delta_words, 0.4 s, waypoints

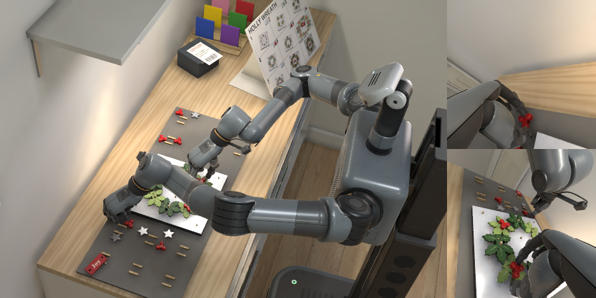R 39 1433 1202, 0 100 -1, -89 0 -45, 15, tips 16 24 123, 25 69 124, 6 43 71, -13 40 64. L -200 1461 1059, 0 100 0, 90 -1 43, 7, tips 16 -31 123, 25 -63 124, 6 -45 64, -14 -43 56. Base. Camera 1486, 5 73 68, 100 -7 0

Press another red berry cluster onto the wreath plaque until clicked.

R right 1 up 7 open 1t501499500i500500500m500501503r500500502 L right 1 up 10 close 7t503489497i499509497m500500500r500500500 B500500500
